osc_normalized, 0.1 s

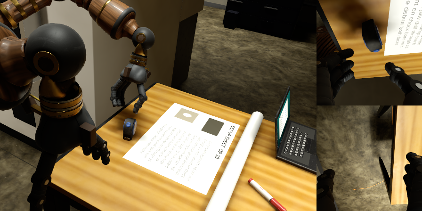R 679 41 280, 0 0 -100, 0 100 0, 126, tips 0 -75 145, 23 74 147, 0 74 147, -23 74 147. L 504 498 124, 3 -40 -92, 99 -13 8, 57, tips 0 38 145, 23 -36 146, 0 -36 146, -23 -36 146. Camera 957 -217 672, -36 76 -54, 88 47 9

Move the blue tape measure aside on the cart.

[0.000, 0.000, 0.000, 0.000, 0.000, 0.000, -1.00, 0.000, 0.000, 0.000, 0.000, 0.000, 0.000, 0.000, 0.000, 0.000, 0.000, 0.000, 0.000, 0.011, 0.001, -0.003, -0.036, 0.014, 0.106, 0.09, 0.000, 0.000, 0.000, 0.000, 0.000, 0.000, 0.000, 0.000, 0.000, 0.000, 0.000, 0.000]
